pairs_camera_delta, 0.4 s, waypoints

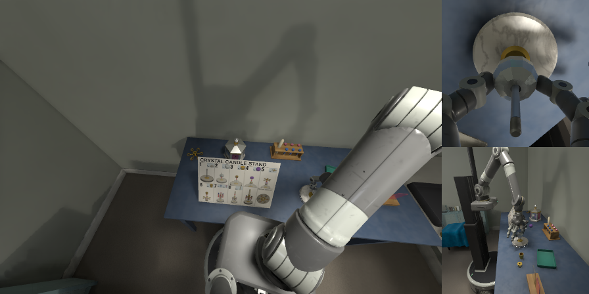R 540 252 817, 0 60 80, 45 71 -53, 45, tips 0 -36 175, 30 94 177, 0 32 178, -30 95 176. Base. Camera 905, 0 -60 -80

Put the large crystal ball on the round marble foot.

position x=+1 y=+16 z=+23 rotation rx=+0.3 ry=+0.1 rz=-0.1 grip=-15 thumb thumb_x=+0 thumb_y=+28 thumb_z=-9 index index_x=+0 index_y=+0 index_z=+0 middle middle_x=+0 middle_y=-41 middle_z=-17 ring ring_x=+0 ring_y=+0 ring_z=+0 | base forward=+0 left=+0 turn_left=+0.0
